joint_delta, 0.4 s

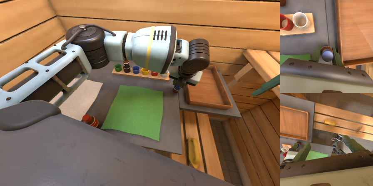R joints 149 58 -89 122 115 -102 -58, 400 -255 1022, 0 0 -100, -82 -57 0, 110. L joints 125 5 -94 85 74 -81 73, 567 -54 862, 34 -5 -94, -15 -99 0, 33. Torso joints 329. Base. Head 20 54. Camera 207 25 1219, 55 20 -81, 34 -94 0

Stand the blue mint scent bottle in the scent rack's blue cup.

L511502512502511487495467
